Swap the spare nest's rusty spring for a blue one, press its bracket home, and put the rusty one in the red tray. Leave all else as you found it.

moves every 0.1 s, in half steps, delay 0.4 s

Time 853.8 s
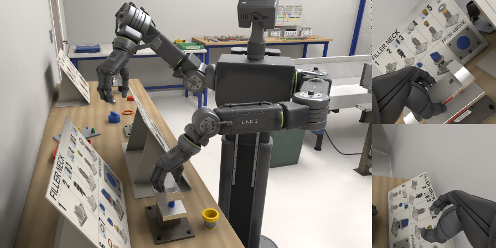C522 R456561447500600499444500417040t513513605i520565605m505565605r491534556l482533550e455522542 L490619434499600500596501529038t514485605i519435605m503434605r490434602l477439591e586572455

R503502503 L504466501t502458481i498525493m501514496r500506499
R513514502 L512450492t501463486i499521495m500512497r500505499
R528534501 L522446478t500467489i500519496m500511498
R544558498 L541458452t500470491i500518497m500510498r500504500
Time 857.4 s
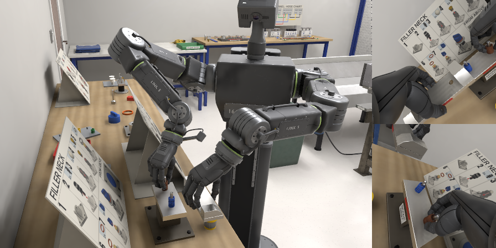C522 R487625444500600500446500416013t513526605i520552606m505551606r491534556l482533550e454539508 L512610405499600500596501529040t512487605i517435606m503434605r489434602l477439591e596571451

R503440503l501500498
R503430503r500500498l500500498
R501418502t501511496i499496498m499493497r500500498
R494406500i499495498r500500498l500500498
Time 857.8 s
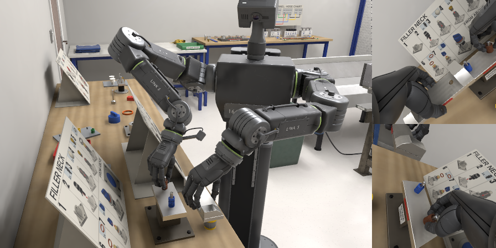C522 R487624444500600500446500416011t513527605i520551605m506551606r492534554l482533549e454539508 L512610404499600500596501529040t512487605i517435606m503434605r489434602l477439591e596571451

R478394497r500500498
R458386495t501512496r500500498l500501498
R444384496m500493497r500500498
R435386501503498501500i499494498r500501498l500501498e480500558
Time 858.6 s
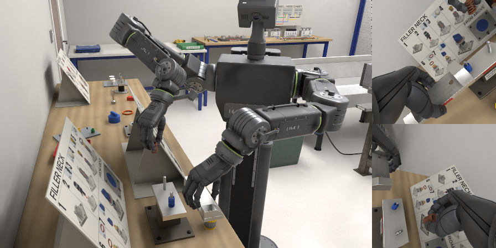C522 R479592443500600500446500416011t513528604i519551605m505551606r492533550l482534545e452529524 L512610405499600500596501529040t512487605i517435606m503434605r489434602l477439591e596571451

R399478581501498502500e478532601
R398488586e484534601
R401494587501498502500e492534598
R401494587e501528595
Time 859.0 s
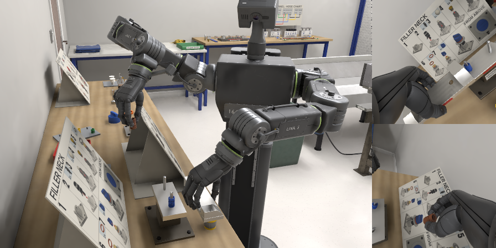C522 R466579447500600500447500415011t513528604i519551605m505551606r492534548l482534544e447532537 L512610404499600500596501529040t512487605i517435606m503434605r489434602l477439591e596571451

R402496589e510520590
R400498592e516518583
R400502592503500503500e520514576
R403510593503498503500e522514571
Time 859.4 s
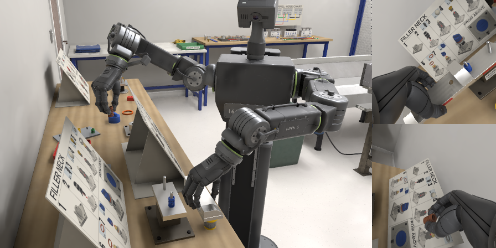C522 R446576463501600499449500414011t513528604i519551605m505551606r492534548l482534544e443539556 L512610405499600500596501529040t512487605i517435606m503434605r489434602l477439591e596571451

R406520594
R411534596
R417546596501500502500
R423558596
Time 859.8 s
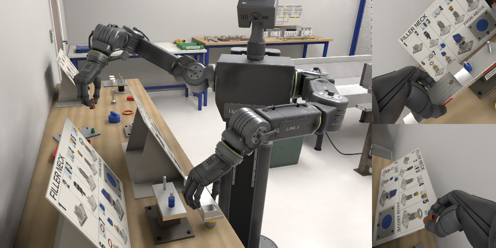C522 R428576478501600499449500414011t513528604i519551605m505551606r492534548l482534544e446543571 L512610405499600500596501529040t512487605i517435606m503434605r489434602l477439591e596571451

R433570593
R440580590503500501500
R448586588503498501500
R454590586
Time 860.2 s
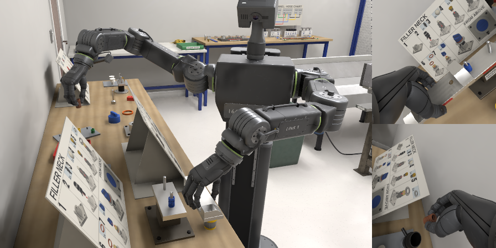C522 R413582494500600499451499413011t513528604i519551605m505551606r492534548l482534544e450546583 L512610405499600500596501529040t512487605i517435606m503434605r489434602l477439591e596571451

R455592583
R455592583t500512497r500501499l500501499
R457594583502498499500
R456594581
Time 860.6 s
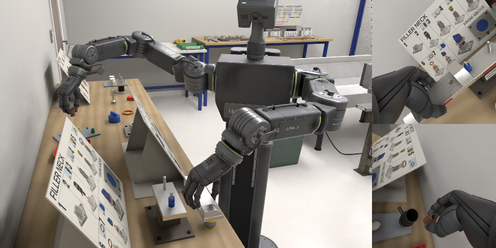C522 R402596509500600500451500413011t513528604i519551605m505551606r492534548l482534544e454550591 L512610405499600500596501529040t512487605i517435606m503434605r489434602l477439591e596571451

R460594575501498502500
R467594564
R479580543
R490564525
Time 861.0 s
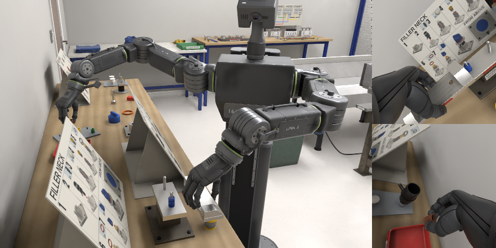C522 R394613523501600500452500412011t513527605i519551605m505551606r492535547l482535543e456557596 L512610405499600500596501529040t512487605i517435606m503434605r489434602l477439591e596571451

R497538510
R501516504
hold
hold
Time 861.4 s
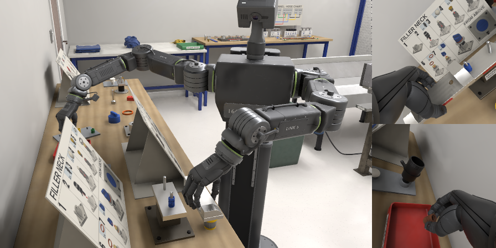C522 R388629533500600499453500412011t513527605i519551605m505551606r492535547l482535543e455565598 L512610405499600500596501529040t512487605i517435606m503434605r489434602l477439591e596571451

hold
hold
R503518501
R503540501
R503556501
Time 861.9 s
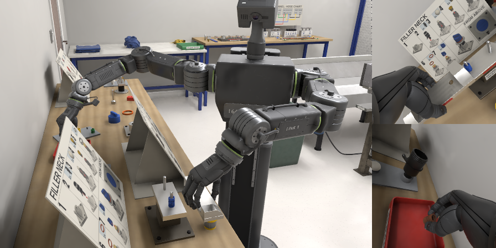C522 R388632534500600500453500412011t513527605i519551605m505551606r492535547l482535543e455567597 L512610405499600500596501529040t512487605i517435606m503434605r489434602l477439591e596571451

R503558501500500500500
R503550501
R503534503
R503518501
hold
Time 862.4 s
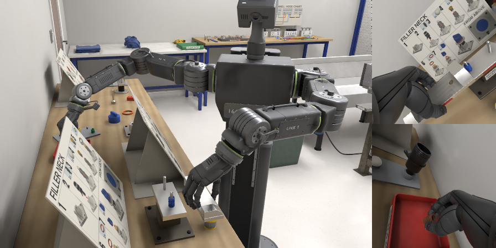C522 R388638534500600500453500412011t513527605i519551605m505551606r492535547l482535543e454569596 L512610405499600500596501529040t512487605i517435606m503434605r489434602l477439591e596571451

R503500501
hold
hold
Rt500506498i500497499m500496498
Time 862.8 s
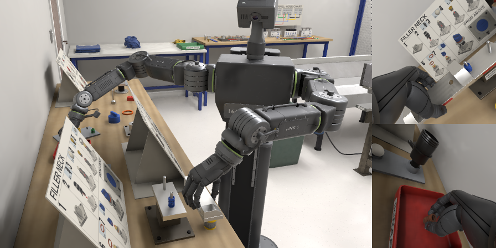C522 R388645534500600500453500412011t513527605i519551605m505551606r492535547l482535543e453572595 L512610405499600500596501529040t512487605i517435606m503434605r489434602l477439591e596571451

R503500501t499500500i500499500m500499500
Rt500499500i500501500m500501500
Rt500499500i500502500m500502500
Rt500499500i500503500m500503500
Rt500498500i500503500m500503500
Rt500492500i500508501m500508500r500499503l500499503
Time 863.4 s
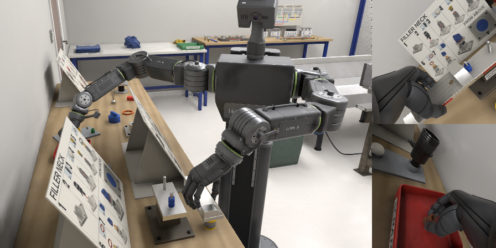C522 R388646534500600500453500412012t513526605i520551605m506551606r492535547l482535543e453572595 L512610405499600500596501529040t512487605i517435606m503434605r489434602l477439591e596571451

Ri500506500l500499502
Rt500495500r500499506l501498505
R503498503l500500503
R503494503i500501500
R503476503t500495499i500506500m500505499r500500502l500500501 Lt502476494
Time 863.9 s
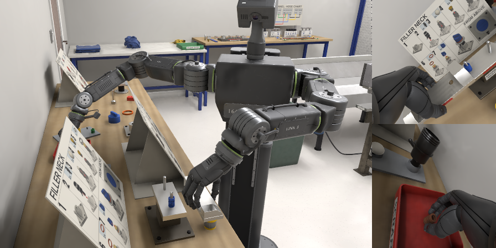C522 R388646534500600500453500412021t513523605i520556605m506556606r492535548l482535543e452572595 L512610405499600500596501529040t512487605i517435606m503434605r489434602l477439591e596571451

R503454501r500500502l501499502
R503426501i500504500m500504500l501499502
R501408508
R493410536500506500500
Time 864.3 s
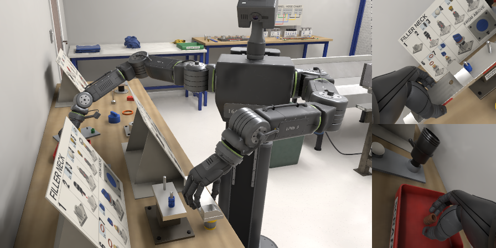C522 R388646534500600500453500412030t513518605i520560605m506561606r492534553l482534547e453572595 L512610405499600500596501529040t512487605i517435606m503434605r489434602l477439591e596571451

R482424570500512500500
R471452601499518498500
R466474617499522498500
R465490626500522500500
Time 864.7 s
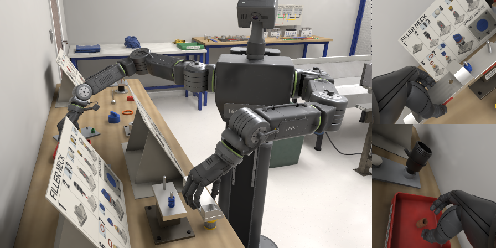C522 R388635534500600500453500412040t513513604i520566605m506566605r492534555l482533549e454568597 L512610405499600500596500529040t514487605i517434606m503434605r489434602l477439591e596571451

R466496628500522500500
R464496629501524502500 Lt500477494
R465496626501524502500
R466504622501524502500
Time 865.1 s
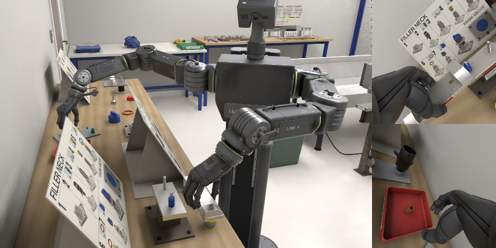C522 R383625548500600500445500417040t513513604i520566605m506566605r492534555l482533550e459567602 L512610405499600500596501529040t514486605i517434606m503434605r489434602l477439591e596571451

R471516612500522500500e491518493
R479532579e485522488
R488538546e487524487
R498530518503502501500e494520494
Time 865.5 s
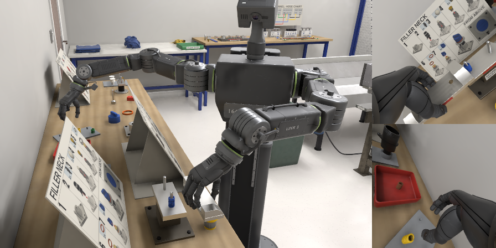C522 R377625570500600500434500425040t513513604i520566605m506566605r492534555l482533550e462570605 L512610405499600500596501529040t514487605i517434606m503434605r489434602l477439591e596571451

Lt499477495i501514498
hold
hold
hold
